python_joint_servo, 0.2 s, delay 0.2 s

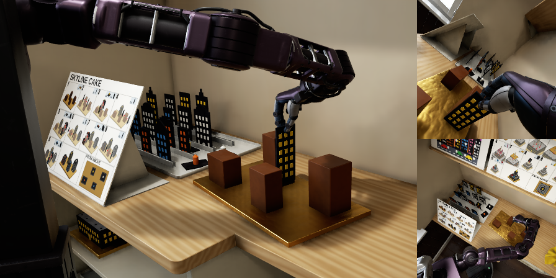R joints 113 120 -125 57 144 -74 -103, 174 -603 162, 24 10 -96, 87 41 26, 1, tips 13 32 105, 20 46 105, 6 45 105, -8 35 49, -18 34 45. Torso joints 772. Base. Camera -835 -284 486, 94 -13 -31, -16 -98 -8
arm.servo_j([1.970, 2.093, -2.189, 0.988, 2.506, -1.288, -1.797])
arm.gripper.move(0.001)
arm.move_thumb(0.013, 0.032, 0.105)
arm.move_index(0.020, 0.046, 0.105)
arm.move_middle(0.006, 0.045, 0.105)
arm.move_ring(-0.008, 0.035, 0.049)
arm.move_little(-0.018, 0.034, 0.045)
torso.move(0.772)
base.move(0.000, 0.000, 0.000)

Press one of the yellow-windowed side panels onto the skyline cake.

arm.servo_j([2.002, 2.092, -2.223, 0.968, 2.506, -1.288, -1.814])
arm.gripper.move(0.000)
arm.move_thumb(0.013, 0.040, 0.103)
arm.move_index(0.020, 0.044, 0.104)
arm.move_middle(0.005, 0.040, 0.103)
